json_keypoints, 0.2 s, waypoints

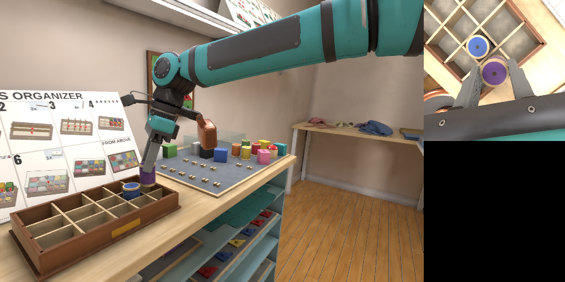R 655 -97 954, 24 19 -95, 62 -78 0, 37. Camera 365 355 1136, 27 -94 -22, -96 -28 4
{"arm": {"points": [626.1, -119.9, 1068.4, 637.4, -74.4, 954.2, 673.0, -119.5, 954.2]}}

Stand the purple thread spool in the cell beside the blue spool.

{"arm": {"points": [625.1, -119.7, 1066.7, 638.6, -76.0, 952.6, 671.3, -117.1, 952.9]}}
